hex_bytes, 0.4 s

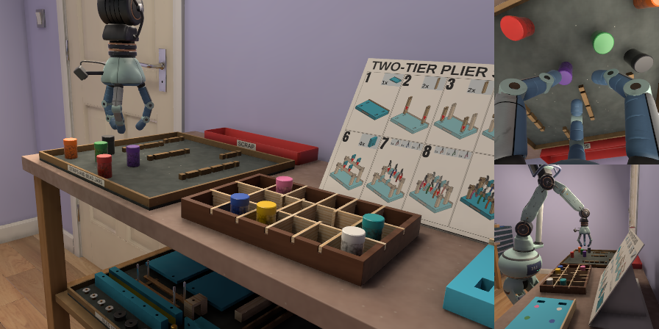R -269 182 987, 0 100 -1, 1 1 100, 46, tips 0 -31 147, 27 16 147, -27 16 147. Base. Camera 280, 1 26 97, 100 -4 0

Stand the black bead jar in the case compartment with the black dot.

A62B02846800800800ACA800800800800800800800800800800800800
